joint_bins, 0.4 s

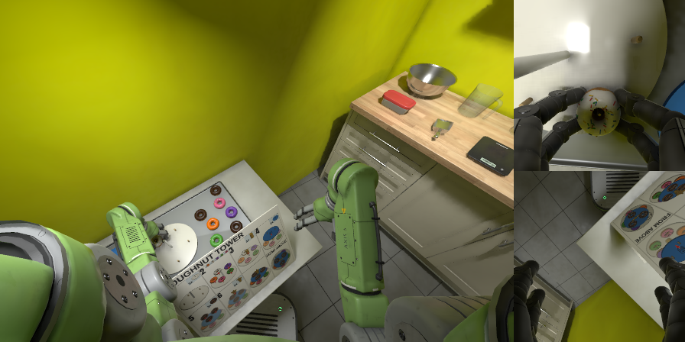R joints -5 -58 92 84 108 161 24, 348 -171 281, 0 0 -100, 0 100 0, 126, tips 18 -74 147, 18 74 147, -18 74 147, -18 -74 147. L joints 46 -31 76 30 154 89 64, 318 445 30, 0 0 -100, -73 69 0, 29, tips 19 22 146, 18 -23 145, -18 -24 146, -18 22 145. Torso joints 847. Base. Camera 104 7 884, 58 5 -81, 8 -100 0

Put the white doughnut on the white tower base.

128 128 128 128 128 128 128 255 128 128 128 128 128 128 128 128 128 128 128 128 128 129 127 128 128 128 128 64 128 130 128 128 125 128 128 125 128 128 130 128 128 128 128 128
